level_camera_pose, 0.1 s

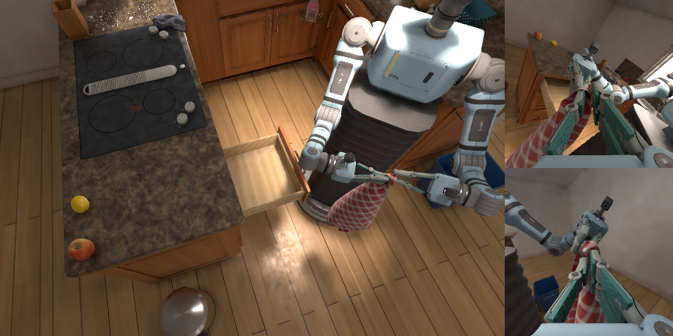R 405 797 357, 96 5 -27, -27 5 -96, 4. L 448 772 350, -89 17 42, 26 -56 78, 12. Camera 1970, 0 90 44, 100 0 0
R601699339596505473473505404004 L612693337411517542526444578012

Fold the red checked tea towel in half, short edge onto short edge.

R601699339596505473473505404005
